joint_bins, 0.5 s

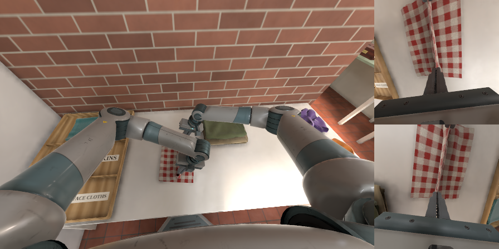R joints 62 27 -91 88 73 -57 -111, 601 -36 856, 4 35 -93, 12 93 36, 3. L joints 69 1 -113 103 67 -94 102, 400 -3 856, 6 36 -93, -12 -93 -36, 3. Torso joints 861. Base. Head -7 51. Camera 133 -10 1581, 63 -7 -78, -11 -99 0

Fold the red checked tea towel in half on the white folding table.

133 134 130 141 129 122 134 6 133 125 135 133 136 121 131 9 128 128 128 128 128 128
